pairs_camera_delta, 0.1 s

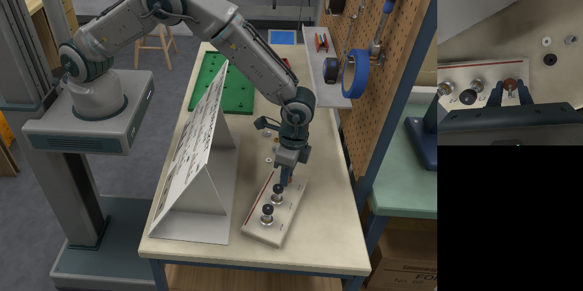R 177 82 925, 1 75 66, 45 -60 67, 29. Base. Camera 1546, -1 -75 -66

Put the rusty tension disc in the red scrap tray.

position x=+0 y=-19 z=-17 grip=-20 | base forward=+0 left=+0 turn_left=+0.0
